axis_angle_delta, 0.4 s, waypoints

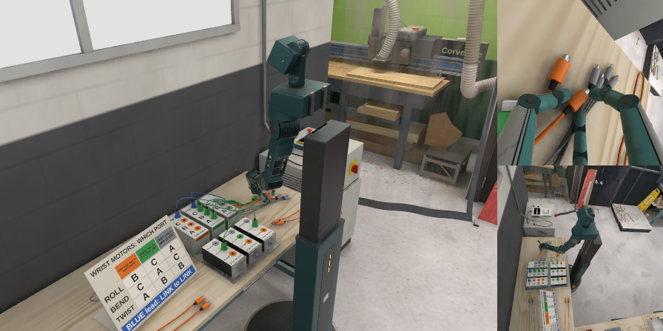R 386 -317 24, -32 -56 -77, -94 11 32, 33, tips 0 -25 152, 21 12 152, -21 12 152. Base. Camera -713 1184 1252, 56 -67 -48, -78 -63 -2

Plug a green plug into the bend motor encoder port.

position: 0.0 0.0 0.0; rotation: -0.73 -0.68 0.00 0.1; gripper: 2.4; thumb: 0.0 0.5 0.0; index: -0.4 -0.2 0.0; middle: 0.4 -0.2 0.0
base: 0.0 0.0 0.0
